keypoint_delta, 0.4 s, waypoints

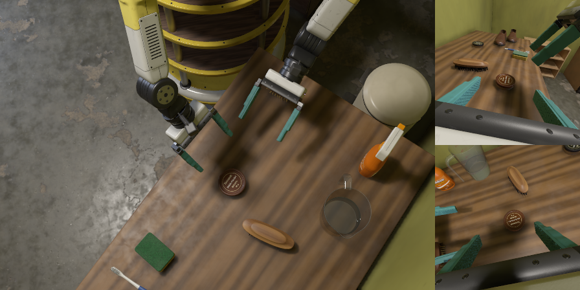R -56 1370 388, 45 84 -31, -64 6 -77, 110. L 74 1408 463, -50 38 -78, -83 6 56, 110. Camera 1531, -3 96 28, 100 3 0

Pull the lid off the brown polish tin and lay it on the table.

R549536472464530507453513517 L470550459501505502505522508
